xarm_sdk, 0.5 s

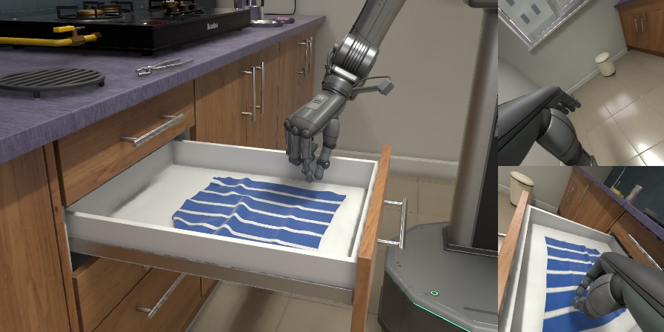R 408 -441 634, 0 2 -100, 79 -61 -1, 0, tips 18 44 148, 19 67 150, 7 52 89, -11 48 79, -25 46 71. L 729 265 913, 0 0 -100, -100 0 0, 114, tips 18 13 147, 25 -124 148, 5 -125 149, -15 -125 145, -33 -123 122. Camera 1328 -280 998, -89 -29 -35, -31 95 1
right.set_servo_cartesian([408.1, -440.6, 633.5, -179.3, -0.7, 52.3])
right.set_gripper_position(0)
right.move_thumb(17.7, 44.0, 148.2)
right.move_index(19.0, 67.0, 149.5)
right.move_middle(7.3, 52.2, 88.6)
right.move_ring(-11.4, 47.5, 79.0)
right.move_little(-25.1, 46.3, 71.2)
left.set_servo_cartesian([728.6, 265.2, 912.9, 179.9, 0.1, -90.0])
left.set_gripper_position(850)
left.move_thumb(17.9, 12.6, 147.0)
left.move_index(25.1, -124.1, 148.4)
left.move_middle(4.8, -124.5, 149.1)
left.move_ring(-14.9, -125.3, 144.6)
left.move_little(-33.4, -123.0, 122.4)

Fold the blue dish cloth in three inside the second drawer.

right.set_servo_cartesian([389.0, -423.3, 619.5, -181.0, -0.4, 42.3])
right.set_gripper_position(136)
right.move_thumb(17.7, 30.3, 148.2)
right.move_index(17.8, 80.7, 149.4)
right.move_middle(7.3, 52.2, 88.7)
right.move_ring(-11.4, 47.5, 79.1)
right.move_little(-24.8, 46.4, 71.3)
left.set_servo_cartesian([728.7, 265.3, 912.7, 179.9, 0.1, -90.0])
